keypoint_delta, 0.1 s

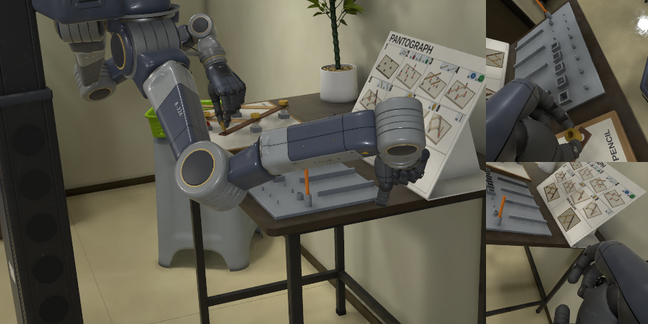R 203 495 1233, -8 95 30, 33 -26 91, 16, tips 18 25 107, 17 69 107, 6 43 74, -10 40 66, -22 39 60. L -80 549 1902, 0 100 0, -48 0 88, 4, tips 15 -33 124, 16 -60 125, 7 -45 63, -10 -43 56, -22 -42 51. Base. Camera 629, -2 33 94, 100 6 0

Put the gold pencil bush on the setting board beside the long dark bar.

R500500500498501496501499504t500500500i500500501m500500500r500500499l500501500 L501502498503501497498501505t501489497i502511496m500500500r500500500l501501500 B500500500
